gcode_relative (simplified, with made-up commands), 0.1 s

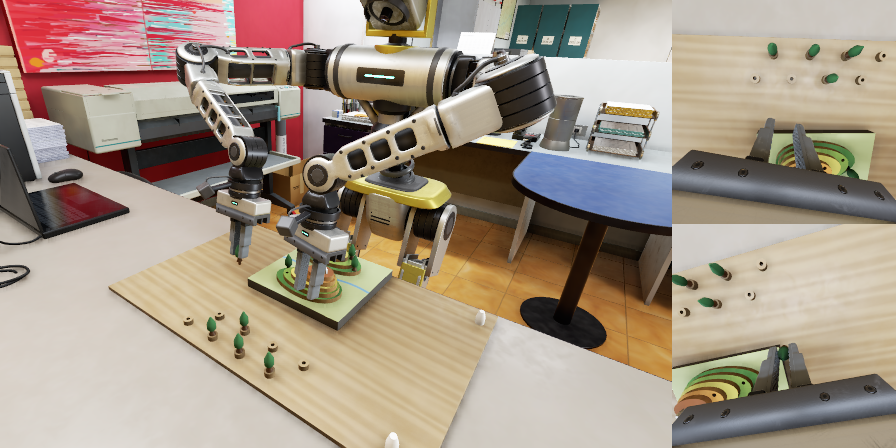R 431 -129 99, 20 0 -98, 0 -100 0, 15. L 459 75 108, 18 -4 -98, -21 -98 0, 27. Base. Camera 895 417 496, -76 -50 -43, -56 82 4

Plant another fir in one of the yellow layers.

T1 G91 G1 X-11.3 Y19.9 Z0.4 A0.0 B0.0 C0.0 S7.6
T2 G91 G1 X25.6 Y4.5 Z-6.0 A0.0 B-0.1 C2.5 S28.6
